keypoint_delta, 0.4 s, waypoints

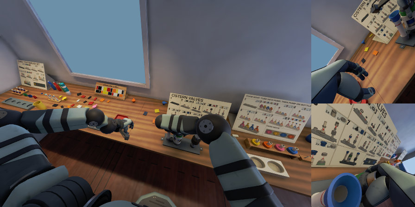R 157 631 356, 0 100 0, 93 0 37, 52, tips 10 5 104, 17 70 105, 3 69 105, -11 64 103. L -161 560 344, 0 100 0, -36 0 -93, 28, tips 13 -19 105, 20 -59 105, 5 -60 105, -8 -34 55. Base. Head 16 44. Camera 753, 0 70 72, 100 0 0

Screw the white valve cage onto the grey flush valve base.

R500501501511500459490500540t502494500i500509500m500511500r500514500 L500500500501500505498500496t500500500i500500500m500499500r500500500 B500500500
